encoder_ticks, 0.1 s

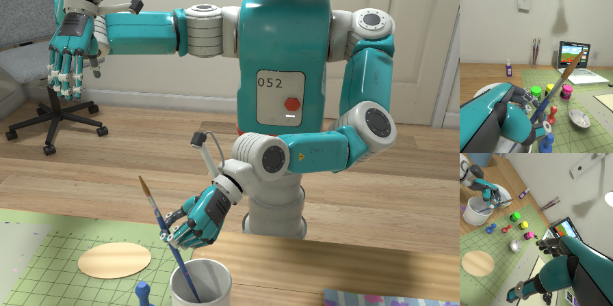R joints 98 67 -48 105 -101 101 -149, 357 -256 1048, 0 0 -100, 100 0 0, 63, tips 10 -8 81, 14 69 82, 3 70 83, -8 70 80, -19 69 68. L joints 70 2 -58 66 33 -40 90, 492 -121 910, 15 -84 -51, -98 -17 0, 2, tips 10 -19 72, 12 -35 73, 4 -29 46, -7 -26 41, -14 -26 37. Torso joints 280. Camera 927 37 1307, -84 -14 -52, -16 99 0
3168,2816,1505,3238,903,3203,353,63,10,-8,81,14,69,82,3,70,83,-8,70,80,-19,69,68,2840,2071,1388,2804,2419,1598,3075,2,10,-19,72,12,-35,73,4,-29,46,-7,-26,41,-14,-26,37,280

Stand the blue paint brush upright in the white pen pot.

3168,2816,1505,3238,903,3202,353,63,10,-8,81,14,69,82,3,70,83,-8,70,80,-19,69,68,2807,2069,1383,2782,2402,1638,3065,0,11,-22,71,12,-33,71,4,-29,46,-7,-26,41,-14,-26,37,280
